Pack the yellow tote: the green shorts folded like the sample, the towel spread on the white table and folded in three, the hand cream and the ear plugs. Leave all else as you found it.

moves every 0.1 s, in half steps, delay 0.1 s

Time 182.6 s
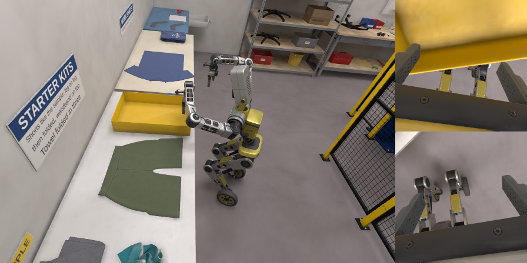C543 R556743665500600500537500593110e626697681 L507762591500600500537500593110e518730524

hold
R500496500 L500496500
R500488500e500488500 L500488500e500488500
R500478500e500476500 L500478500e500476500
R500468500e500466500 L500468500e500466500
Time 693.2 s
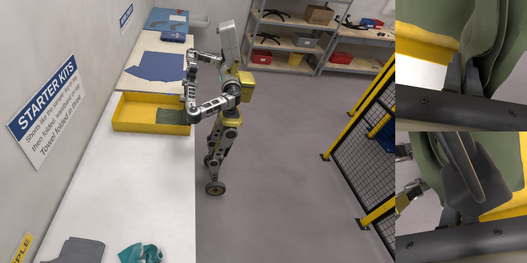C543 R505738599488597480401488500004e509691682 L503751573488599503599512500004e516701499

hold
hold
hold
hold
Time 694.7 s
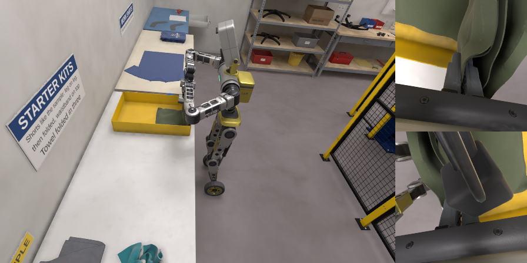C543 R499739599490598480401490500004e501692682 L498752572490599503599510500004e508701499

B545500500
B533500500
B515500500
hold
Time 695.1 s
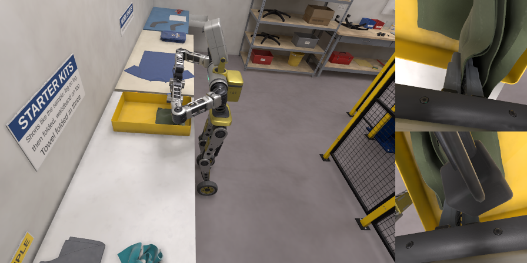C543 R481739599491598481400491500004e486692682 L480753572491600503600509500004e493701499

hold
hold
hold
hold
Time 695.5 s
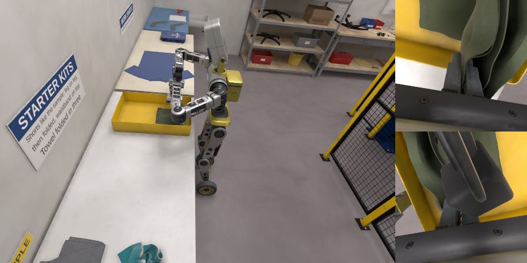C543 R482739599490598481400490500004e487692682 L481752572490599503600510500004e494701499

hold
L500498500
hold
hold
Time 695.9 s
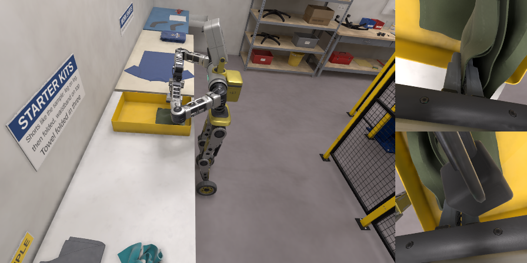C543 R482739599490598481400490500004e487692682 L481752572490599503600510500004e494701499

hold
hold
hold
hold
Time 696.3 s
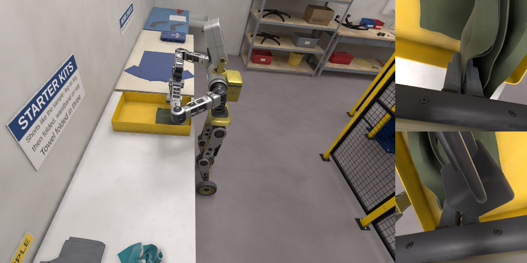C543 R482739599490598481400490500004e487692682 L481752572490599503600510500004e494701499

hold
hold
hold
hold
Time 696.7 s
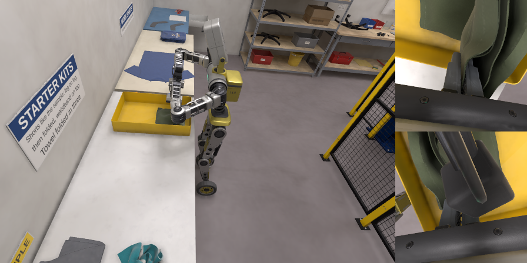C543 R482739599490598481400490500004e487692682 L481752572490599503600510500004e494701499

hold
hold
hold
hold
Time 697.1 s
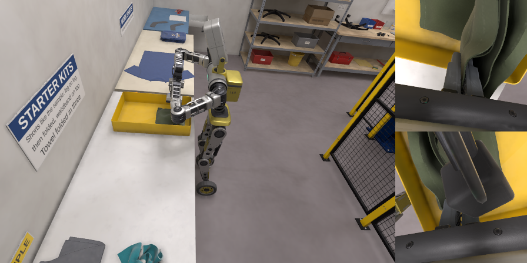C543 R482739599490598481400490500004e487692682 L481752572490599503600510500004e494701499

hold
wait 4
R500498500e500504500 L500498500e499504502
Re498508499 Le497508501
hold
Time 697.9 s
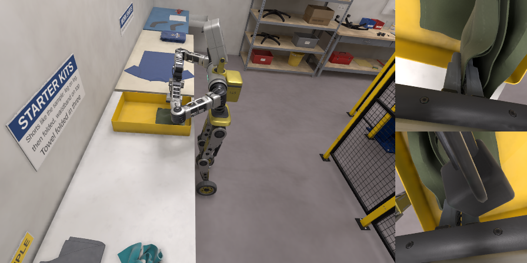C543 R482739599490598480400490500004e487693682 L481752572490599503600510500004e494702499

Re499510497 Le497512501
Re499516497 Le497518501
Re499520497 Le496522502
Re499518497 Le496518502
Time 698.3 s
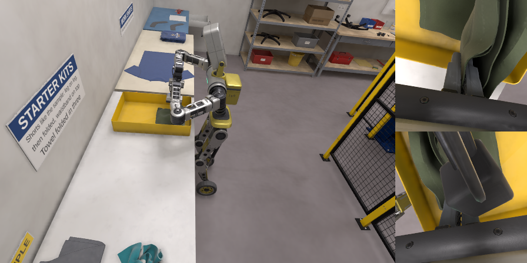C543 R482739599490598480400490500004e486696681 L481752572490599503600510500004e493705499

Re499518497 Le496520502
Re500518496 Le496520502
Re500520496 Le496520502
Re500520496 Le498520503
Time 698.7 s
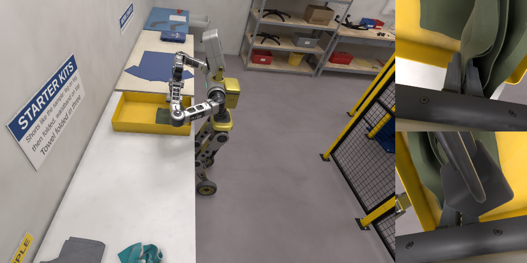C543 R482739599490598481400490500004e486700680 L481752572490599503600510500004e492709500

Re500518496 Le498520503
Re500518496 Le498518503
Re500518496 Le498516503
Re500514496 Le498514503
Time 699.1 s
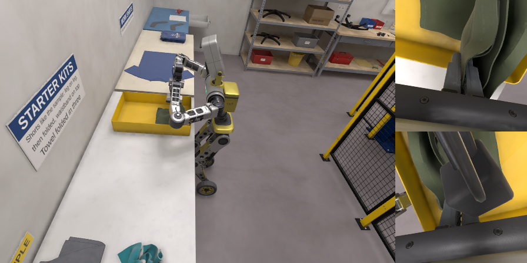C543 R482739599490598481400490500004e487704679 L481752572490599503600510500004e492713500

Re502510497 L500502500e498512503
R500502500 Le499512502
hold
hold
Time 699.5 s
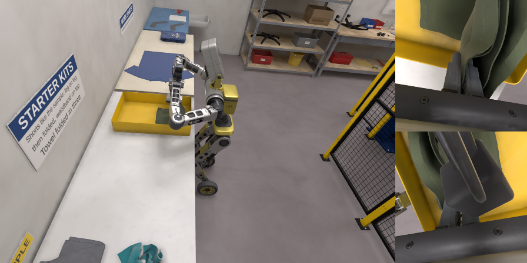C543 R482739599490598481400490500004e487705679 L481752572490599503600510500004e492715501

hold
hold
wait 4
R493504500499500497500 L493506500499500497500
R484510500500500493500 L488512500500500493500
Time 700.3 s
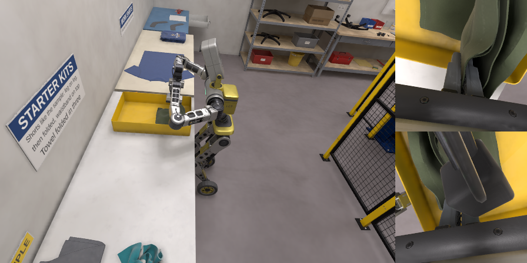C543 R482739599491598480400491500004e487706679 L480753572491600503600509500004e491716501

R478514501499500490500 L484514500499500490500
R477516500499500490500 L481514500499500490500
R476518501499498490500 L480516502499498490500
R474518500499498490500 L480518502499498490500
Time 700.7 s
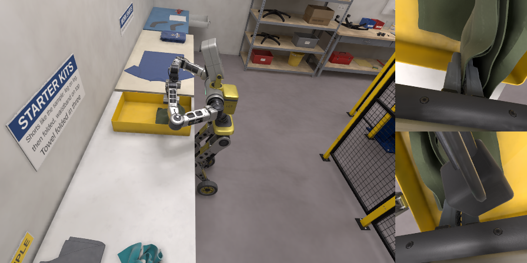C543 R477743599498598480400498499004e486709679 L476756572498600503600502501004e491718502

R474520500499500490500 L479520499499500490500
R474522500497500489500 L479520499499500490500
R471524501498500487500 L478522501497498489500
R468524502498498487500 L476522501498498487500
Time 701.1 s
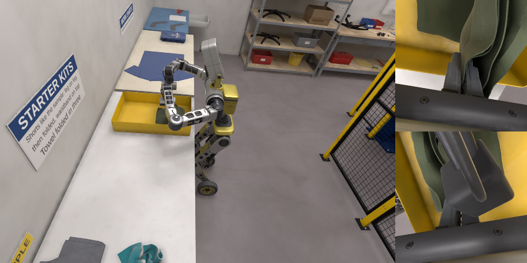C543 R471747599507598479400507499004e485713678 L472760572506600501600494501004e490721504

R469524500498498487500 L477524500498498487500
R469526500497500489500 L477524500498500487500
R471528501497500489500 L477526500497500489500
R468528502498498487500 L477526500497498489500
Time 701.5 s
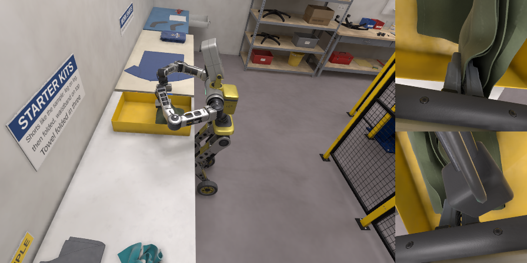C543 R464753599516596478401516498004e484718675 L467765572516599500599484502004e488723508

R469530500498498487500 L475528499498498487500
R469530500497500489500 L475528499498498487500
R471532501497500489500 L477528500497498489500
R472532499497498489500 L478528501497500489500
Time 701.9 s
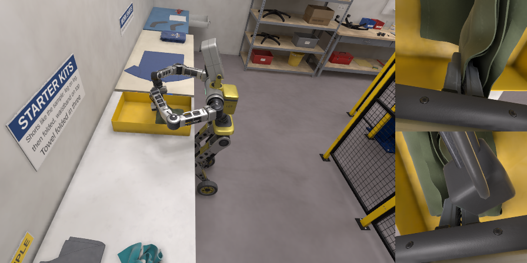C543 R457760599525594477403525497004e483722671 L461771572525597499597475504004e486726512

R472532499497498489500 L479528499497500489500
R474532500497500489500 L479528499499498490500
R476530501497500489500 L479528499499498490500
R477532500499500490500 L481528500497498489500
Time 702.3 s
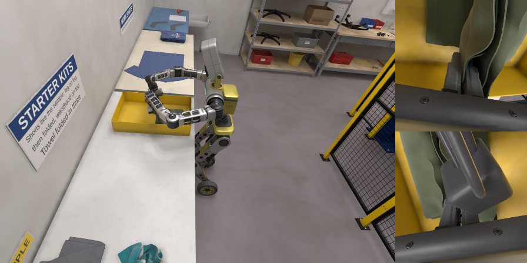C543 R452766599533591475406533495004e482725666 L457778572533594498594467505004e485729517

R478530501499500490500 L484526500496500491500
R481530500499498490500 L484526500498500492500
R482528498499498490500 L486526501500500493500
R482528498498500492500 L487524499498498492500
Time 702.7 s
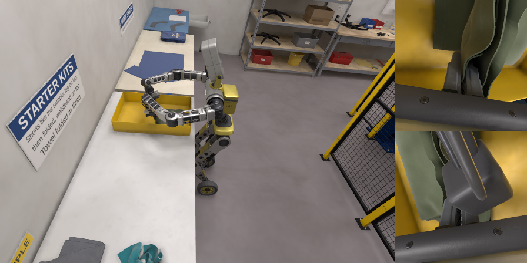C543 R448773599540588475409540494004e481728659 L454783572540592497592460506004e484731523

R484526500498500492500 L488522500498498492500
R486524501500500493500 L490522501500500493500
R488522500499500495500 L490522501499500495500
R490520501499500495500 L491518499499500495500
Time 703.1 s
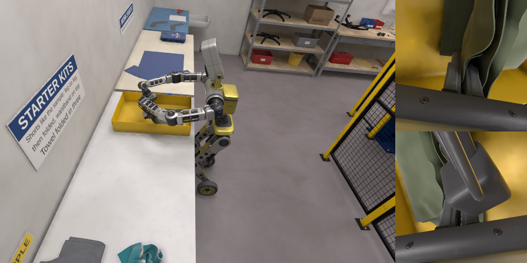C543 R444778599545585474411545494004e481730652 L451788572545589497589455507004e483733529

R493512500 L496510500
hold
R500500500
hold
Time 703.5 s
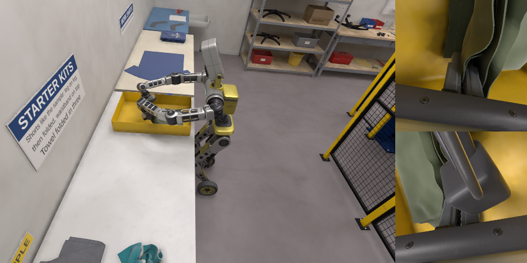C543 R444780599546585474412546493004e481730649 L451789571546589496588454507004e483734531

hold
hold
R500500500500500500514 L500500500500500500509
R500500500500500500509
hold
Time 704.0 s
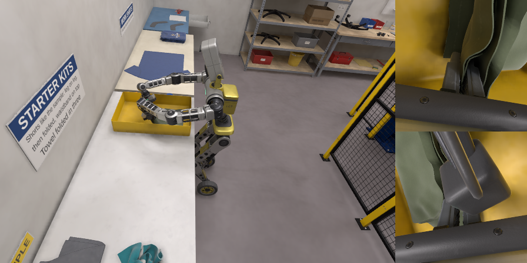C543 R444780599546585474411546493016e481730650 L451789571546589496589454507013e483734531

hold
hold
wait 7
R496492500 L493492500
R491484499501500503500 L488484500501502503500
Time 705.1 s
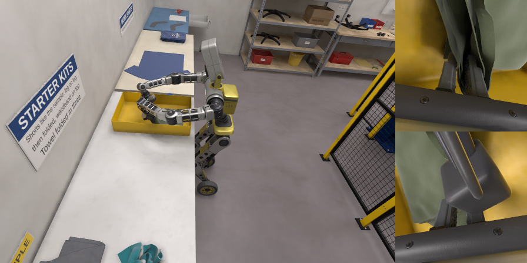C543 R443780599546585474412546493013e481730649 L451789571546589496589454507013e483734531

R488476500499502506500 L486478501501502505500
R490474501499502506500 L484476500500502507500
R490472501500504507500 L481472500499502506500
R488470500500504507500 L484470500499504506500
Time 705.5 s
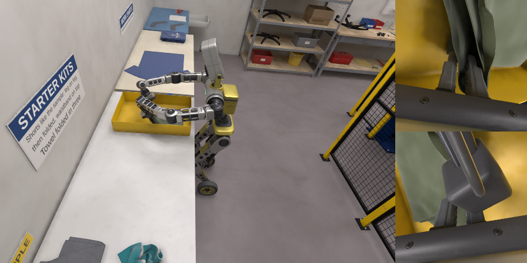C543 R441775599543586473410543494013e480727651 L447785571543590496590457505013e482730532

R488468500500504507500 L484468500500504507500
R491468499500502507500 L484468500502502508500
R491466499502502508500 L484470500502502508500e500474493
R490466501502502508500e499472509 L486470501502502508500
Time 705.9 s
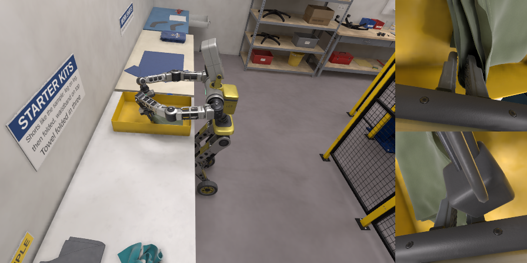C543 R439768599537589472407537497013e480724652 L444778572538592495593462503013e482726532

R492468502502502508500 L487472502502502508500
R495470501505502508500 L490474501504502509500
R496474500503502507500 L490476501505502508500
R497478498503502507500 L493480500503502507500
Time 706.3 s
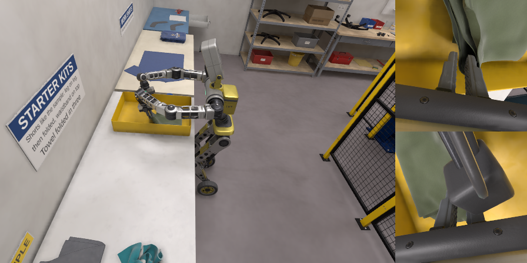C543 R437761599531591474405532499013e480719654 L441772572531595497595469501013e482723530

R497488501 L495490501
hold
L500500500
hold
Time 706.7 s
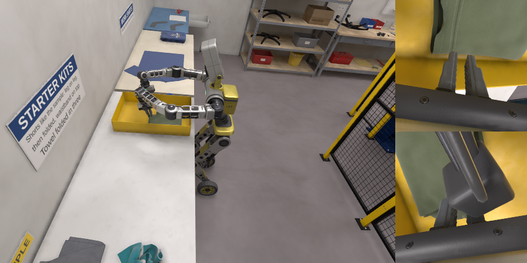C543 R437759599529592474404530500013e480718654 L440770572530595497596470500013e482722530

hold
hold
R505484508502500504527 L502488497502500504527
R511468513504498509500 L506474494504500509500
R513458517504498512500 L509462494504500512500
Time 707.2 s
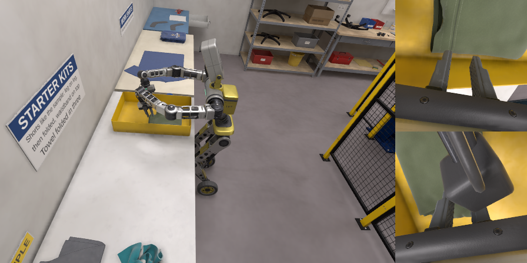C543 R438756600526594476404527500040e480716657 L441768571526596498596474500040e482721526

R515456518504500512500 L510460495504498512500
R515452521504500512500 L510458495504498512500e509472463
R518446520503498514500 L513454494504500512500e512458461
R521444522503498514500 L516450493503500514500e514458462
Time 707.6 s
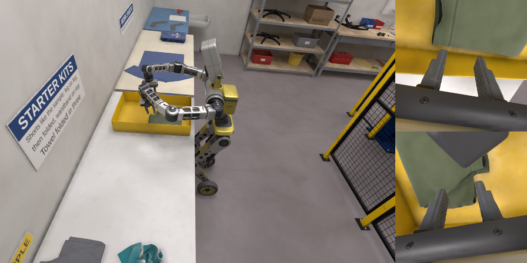C543 R441745605516596479401517500040e482711666 L443758570517599501599483500040e484715518

R523444524503500514500 L516448493503500514500e515470464
R523444524502500513500 L517444492503500514500
R526444523501500514500 L519444493501500514500
R528444524501500514500 L521444492501500514500
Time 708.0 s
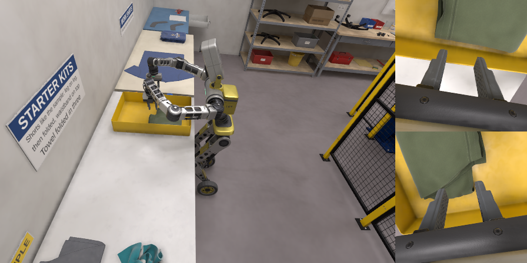C543 R446733610506598480400506500040e485706674 L447747568506600503600494500040e487709511

R529442525501500514500 L523444493499500513500e519454477
R529444522500500512500 L522444495500500512500e520450479
R530446521500500512500e527460533 L522446495500500512500
R528452519500500512500e529454529 L522450495500500512500
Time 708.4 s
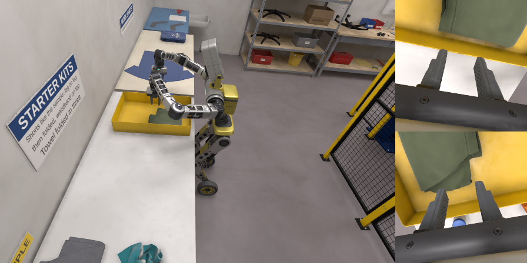C543 R452721615496598480400496500040e489699681 L452735567496600503600504500040e491700507

R528454519501500510500e527464526 L524452496501500510500
R527456517501500510500 L523456497501500510500e517468487
R526460516499500509500 L520460498499500509500e521462489
R524464515500500507500e520478517 L518464497500500507500e519468493
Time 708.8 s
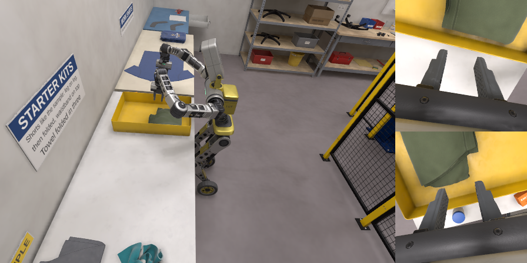C543 R458712618488597480401488500040e494693686 L457725566488599503599512500040e495693504

R520470513501500505500e524472515 L517470499501500505500
R512482507e517480510 L510482499
hold
hold
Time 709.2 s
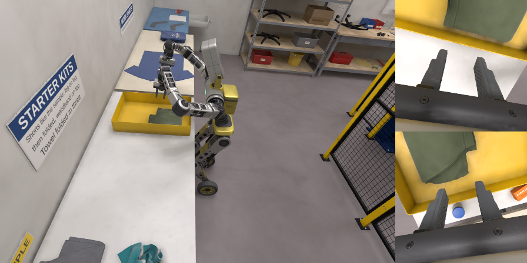C543 R461708620485597480401485500040e498689688 L459721566485599503599515500040e497691503

hold
hold
B499500503
B498500509
B497500517
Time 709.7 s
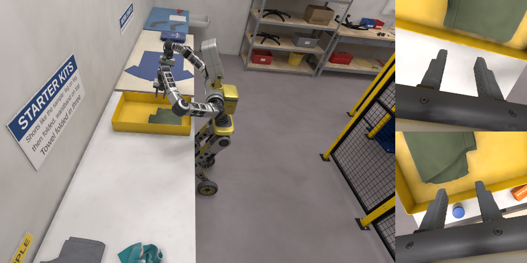C543 R461708620486597480401485500040e497689687 L459721566486599503599514500040e498691503

B497500524
L501500498 B496500530
B495500536
R501498498 B494500542
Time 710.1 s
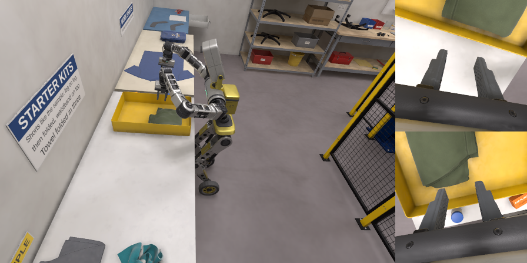C543 R461708612487597479401485492040e491689681 L463721557485599502599514508040e508691497

B493500548
B492499554
L501500498 B492499559
R500500500 B491499564
